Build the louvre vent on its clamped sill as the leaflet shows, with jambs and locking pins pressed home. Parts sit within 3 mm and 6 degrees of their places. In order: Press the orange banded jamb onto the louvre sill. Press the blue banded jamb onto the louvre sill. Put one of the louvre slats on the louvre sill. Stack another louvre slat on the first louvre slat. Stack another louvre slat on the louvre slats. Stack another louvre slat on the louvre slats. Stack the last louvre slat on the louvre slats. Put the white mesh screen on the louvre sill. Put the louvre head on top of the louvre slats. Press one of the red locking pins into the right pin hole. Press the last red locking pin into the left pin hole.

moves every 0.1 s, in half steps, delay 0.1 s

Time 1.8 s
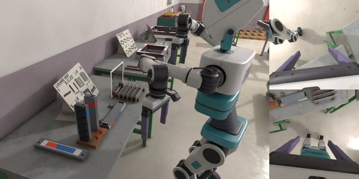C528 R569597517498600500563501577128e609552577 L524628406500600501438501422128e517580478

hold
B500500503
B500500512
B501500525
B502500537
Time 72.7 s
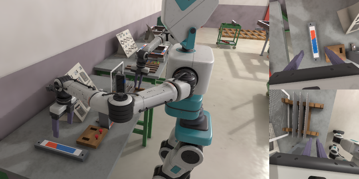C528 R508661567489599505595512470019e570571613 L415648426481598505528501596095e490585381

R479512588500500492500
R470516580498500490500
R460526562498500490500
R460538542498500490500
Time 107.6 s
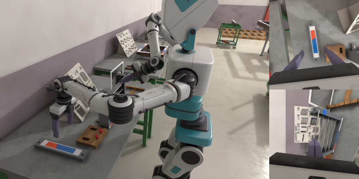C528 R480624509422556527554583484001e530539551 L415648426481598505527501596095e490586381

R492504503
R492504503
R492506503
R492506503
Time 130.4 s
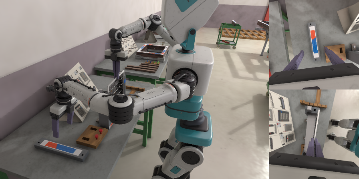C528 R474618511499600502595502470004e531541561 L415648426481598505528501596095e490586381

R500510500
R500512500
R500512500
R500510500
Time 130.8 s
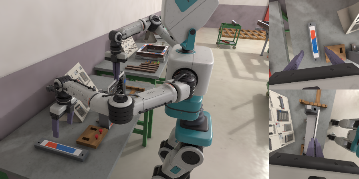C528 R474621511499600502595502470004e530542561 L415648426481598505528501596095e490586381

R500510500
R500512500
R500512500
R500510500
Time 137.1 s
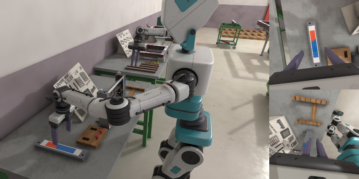C528 R500622579484589457595502469020e585568615 L410665427482598505528501596095e487594387

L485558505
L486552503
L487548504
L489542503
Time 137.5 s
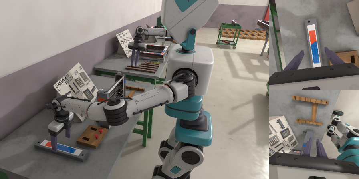C528 R500622579484589457595502469020e585568615 L407677428482598505527500596095e485598392

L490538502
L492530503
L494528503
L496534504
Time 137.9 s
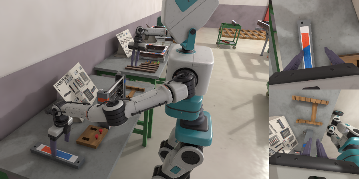C528 R501622580484589456595502469020e585568615 L405682429481598503527502596095e484601396

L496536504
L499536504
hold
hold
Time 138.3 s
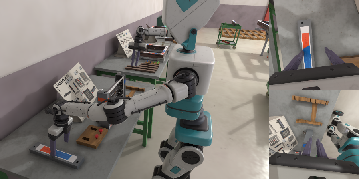C528 R501622580484588456595502469020e585568615 L404682428480598501526505596095e483601397

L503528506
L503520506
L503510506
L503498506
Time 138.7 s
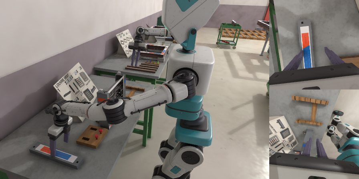C528 R501622580484589456595502469020e585568615 L404682428480598501526505596095e483601397

L500482503508502500500
L499468496507502504500
L497470483506502508500
L494484472506502511500e516488460
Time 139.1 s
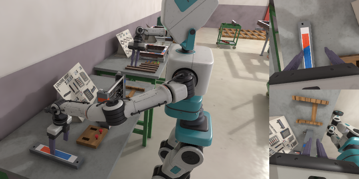C528 R500622580484589456595502469020e585568615 L404678428478598505528501596095e485599392

L492496470506502511500
L492498476504504510500
L495498482503504508500
L495498485503502506500
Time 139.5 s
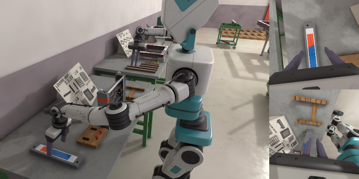C528 R500622579484589456595502469020e585568615 L403677422472596508529501596095e488598386

L496500487503500506500
L497500489501500504500
hold
hold
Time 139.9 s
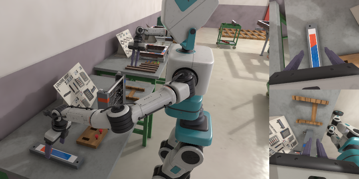C528 R500622579484589456595502469020e585568615 L402677420468594510530500595095e490598383

hold
L500504500
L500508500
L500510500
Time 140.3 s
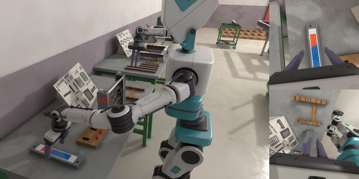C528 R500622579484589456595502469020e585568615 L402677419468594510530500595095e490598383

L499512501
L499512501
L500512500
L500512500
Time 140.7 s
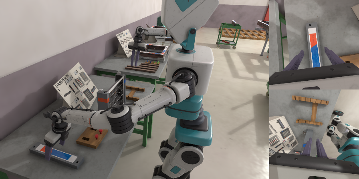C528 R500622579484589456595502469020e585568615 L402680419468594510530500595095e490599383

L499512501
L499512501
L499512501
L500512500
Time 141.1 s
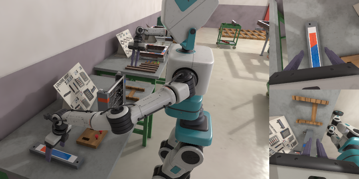C528 R500622579484589456595502469020e585568615 L402682420468594510530500595095e489601384

L500512500
L500512500
L499512501
L497512500
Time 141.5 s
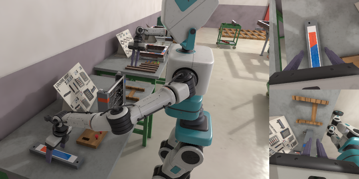C528 R500622579484589456595502469020e585568615 L402685420468594510530500595095e489602385

L499510499
L500506500
hold
hold
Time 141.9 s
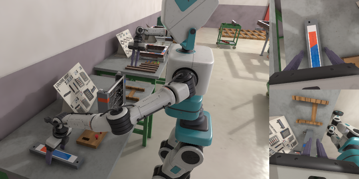C528 R500622579484589456595502469020e585568615 L401686420468594510530500595095e489603386

hold
L500500500500500500460
L500500500500500500460
L500500500500500500460
hold
L500500500500500500460
L500500500500500500460
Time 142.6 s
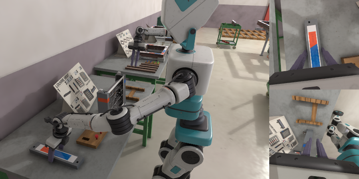C528 R500622579484589456595502469020e585568615 L401686420468594510530500595060e489603386

L500500500500500500490
L500500500500500500490
L500500500500500500490
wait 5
L500492500
L500480500
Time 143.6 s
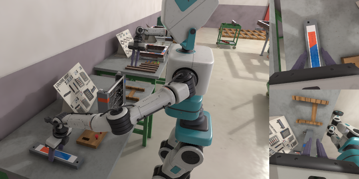C528 R500622579484589456595502469020e585568615 L402686420468594510531500595060e489603386

L500464500500498500500
L501454501500496500500
L506444500500494500500
L507436501501490501500e505468480
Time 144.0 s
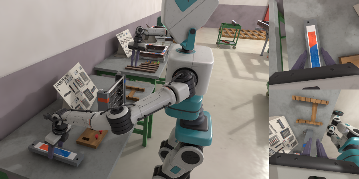C528 R500622579484589456595502469020e585568615 L402679420468594509528500596060e490599383

L511426505501484501500
L516420510500480500500
L516416510500476500500
L514414511500474500500
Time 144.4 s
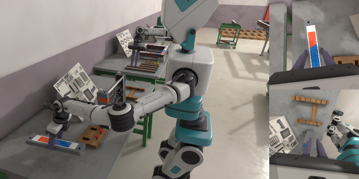C528 R500622579484589456595502469020e585568615 L404665421466594506518500598060e491593380

L516414510500472500500
L519416510499472499500e496464504
Re500502500 L521420512500472500500
L523426514500472500500e496470507
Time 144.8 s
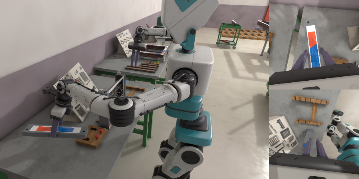C528 R500622579484589456595502469020e585567615 L409644423466594498494500600060e491585380

L527434515500472500500
L527434518500472500500
L530442518499472499500
L531444519500472500500
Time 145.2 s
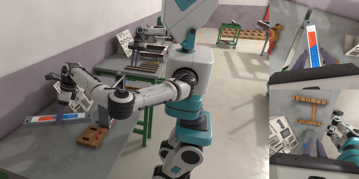C528 R500622579484589457595502469020e585568615 L414632426467594491475500597060e490581381

L533450521500472500500
L533452521500472500500
L534456528500472500500
L537460530500472500500
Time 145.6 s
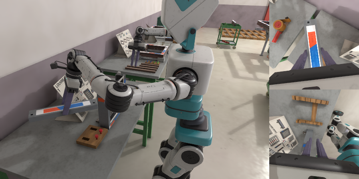C528 R500622579484589457595502469020e585568615 L422619432470594483452500588060e487575387

L539462535500472500500e489474531
L540466539500472500500e491464536
L545470549499474499500e492454540
L546476559501474499500e494448547
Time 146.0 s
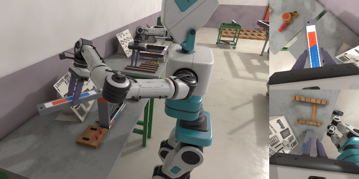C528 R500622579484589457595502469020e585568615 L431612440474594477434500575060e485568394

L548488566500474500500e497444552
L547496570500476500500e501444559
L545498571500476500500e504444562
L544498573501476499500e506450566
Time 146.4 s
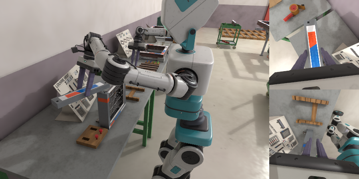C528 R500623579484589457595502469020e585568615 L441610455479594472421500561060e485556407

L545498574501478499500e506458569
L545498574500480500500
L545498574500480500500
L544500576500480500500e509484575
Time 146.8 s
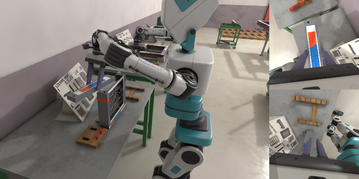C528 R500622579484589457595502469020e585568615 L451610471484594469412501547060e485550423

L540502577501482501500e518476579
L537500580501486501500
L537500580500488500500
L534502577500490500500e514506578
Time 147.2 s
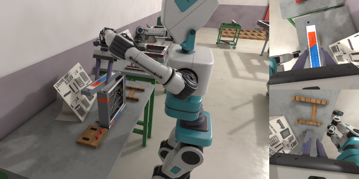C528 R500622580484589457595502469020e585568615 L459610489488594468406500535060e488548440

L531504572500492500500
L530504564501494501500
L524508556501496501500
L518510548500496500500
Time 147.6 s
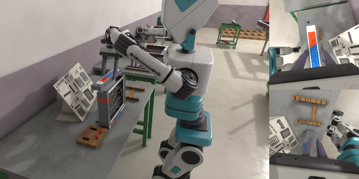C528 R500622580484589457595502469020e585568615 L466611504490594467404500529060e492551455

L516510538
L513512529501498501500e513506527
L507514518
L503512511
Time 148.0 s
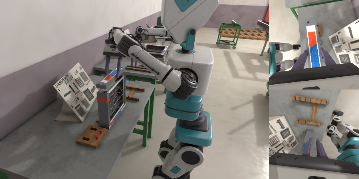C528 R500623580484589457595502469020e585568615 L469614512490594467404500527060e494553461

L502506507
hold
hold
hold
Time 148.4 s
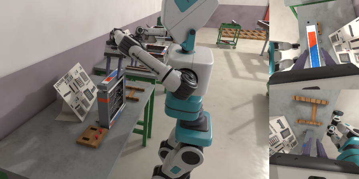C528 R500622579484589456595502469020e585568615 L469616513490594467404500527060e494554462

L500500500
L500504500
L500508500
L500508497
L501506499
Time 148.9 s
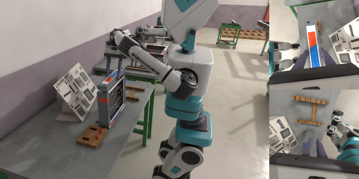C528 R500622579484589456595502469020e585568615 L469617513490594467404500527060e494554462

L500506500
L500506500
L500506500
L501506499499500499500
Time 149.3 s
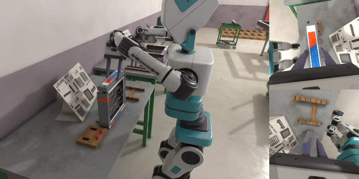C528 R500622580484589456595502469020e585568615 L469618513490594467404500527060e493555461

L501506499
L500504500
L500504500
L500506500
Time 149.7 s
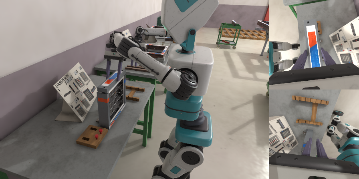C528 R500622580484589456595502469020e585568615 L469620513491594467404500527060e493556462

L500506500
L501504499
L501504499
L500504500
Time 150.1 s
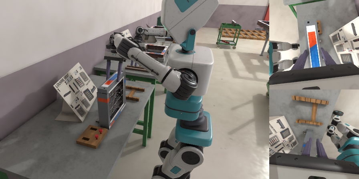C528 R500622580484589456595502469020e585568615 L469621513491594467404500527060e493557462

L500504500
L500504500
hold
L500506500
hold
L500498500
hold
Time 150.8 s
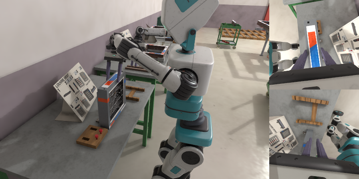C528 R500622579484589457595502469020e585568615 L469622513491594467404500527060e492557462

hold
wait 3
L500498500500500500522
L501500499
hold
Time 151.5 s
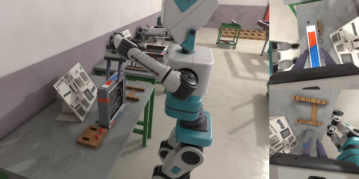C528 R500622580484589456595502469020e585568615 L469622513491594467404500527060e492557462

hold
hold
hold
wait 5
L500494500
